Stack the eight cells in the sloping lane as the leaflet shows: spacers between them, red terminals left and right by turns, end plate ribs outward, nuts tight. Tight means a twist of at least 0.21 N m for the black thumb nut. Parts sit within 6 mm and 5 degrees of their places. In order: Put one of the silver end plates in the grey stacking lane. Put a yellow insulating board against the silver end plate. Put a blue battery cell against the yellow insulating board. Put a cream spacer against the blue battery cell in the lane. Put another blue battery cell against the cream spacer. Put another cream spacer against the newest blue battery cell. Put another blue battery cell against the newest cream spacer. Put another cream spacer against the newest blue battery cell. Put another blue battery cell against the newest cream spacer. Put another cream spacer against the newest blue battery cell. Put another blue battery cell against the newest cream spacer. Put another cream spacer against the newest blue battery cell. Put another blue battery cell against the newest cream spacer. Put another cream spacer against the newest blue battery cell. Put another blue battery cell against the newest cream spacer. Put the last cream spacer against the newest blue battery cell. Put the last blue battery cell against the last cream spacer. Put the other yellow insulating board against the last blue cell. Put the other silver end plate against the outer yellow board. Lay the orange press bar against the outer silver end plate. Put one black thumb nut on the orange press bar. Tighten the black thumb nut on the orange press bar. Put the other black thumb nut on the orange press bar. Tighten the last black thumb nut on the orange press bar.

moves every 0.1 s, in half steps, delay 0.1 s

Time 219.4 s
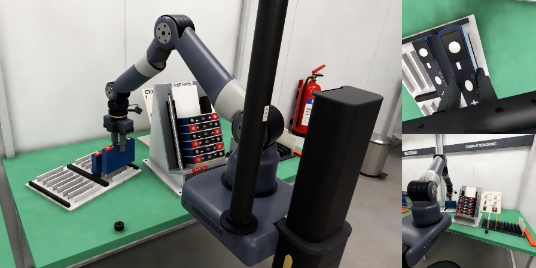C523 R435646534499600500584500446027e486531498

R520440495497498520500
R533442493497498526500
R544444491495500532500
R554446486495500532500
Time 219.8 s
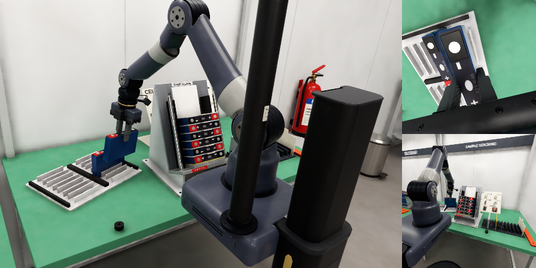C523 R440635532483599497584513447027e495520495

R559446481498500531500
R561448475498500529500
R562450471499502525500
R563448468504502524500
